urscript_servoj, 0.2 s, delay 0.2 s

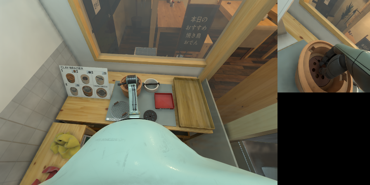R joints 1 16 95 -2 -74 3, 685 3 100, 0 0 -100, 100 -7 0, 4, tips 20 42 148, 31 65 150, 8 64 150, -13 48 75. Torso joints 709. Camera 100 -7 876, 55 -6 -84, -10 -99 0
servoj([0.0161, 0.2786, 1.6589, -0.0345, -1.2897, 0.0512])
rq_move(247)
set_thumb([0.020, 0.042, 0.148])
set_index([0.031, 0.065, 0.150])
set_middle([0.008, 0.064, 0.150])
set_ring([-0.013, 0.048, 0.075])
set_torso([0.709])

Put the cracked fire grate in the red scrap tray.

servoj([0.0161, 0.2812, 1.6675, -0.0343, -1.3009, 0.0513])
rq_move(255)
set_thumb([0.021, 0.050, 0.146])
set_index([0.030, 0.062, 0.148])
set_middle([0.007, 0.059, 0.148])
set_ring([-0.013, 0.049, 0.071])
